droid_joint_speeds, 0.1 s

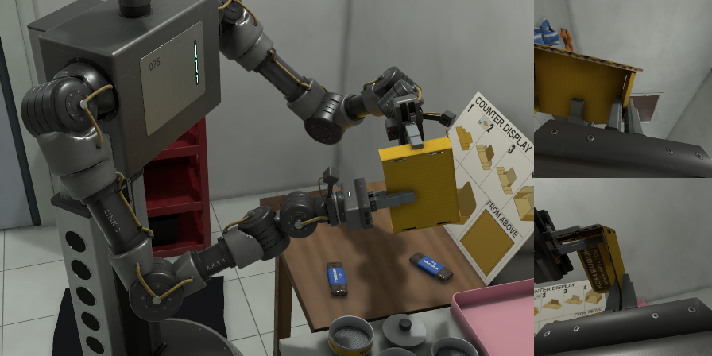R joints 25 6 -44 103 16 -20 7, 633 22 342, 86 47 22, 46 -88 10, 1. L joints 39 17 -11 101 -54 -4 128, 628 60 423, 46 -88 10, -24 -2 97, 6. Torso joints 804. Camera 910 -1063 1142, -38 72 -57, 88 47 1

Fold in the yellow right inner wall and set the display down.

[0.00, -0.01, 0.01, -0.02, 0.00, 0.04, 0.04, 0.72, 0.00, 0.00, 0.00, 0.00, 0.00, 0.00, 0.00, 1.00, 0.000]
